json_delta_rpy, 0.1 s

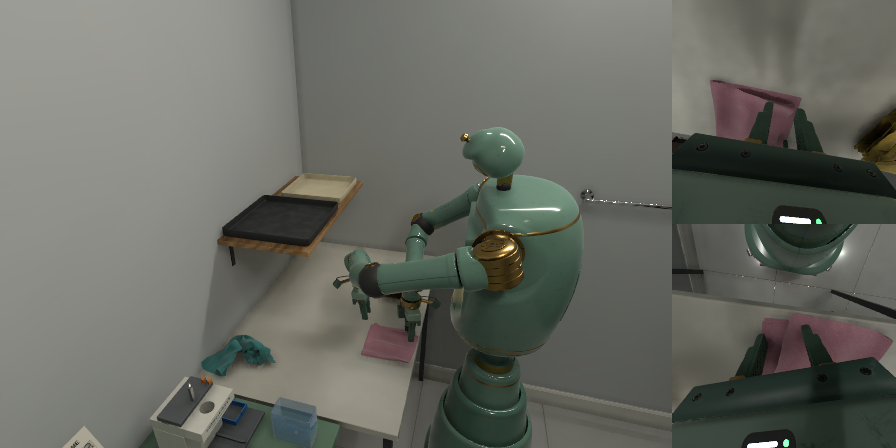R 283 -24 15, 0 1 -100, -38 93 1, 48. L 438 -11 77, -14 -1 -99, 4 -100 0, 30. Base. Camera 109 1150 1010, 31 -85 -43, -94 -33 -3

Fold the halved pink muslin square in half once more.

{}
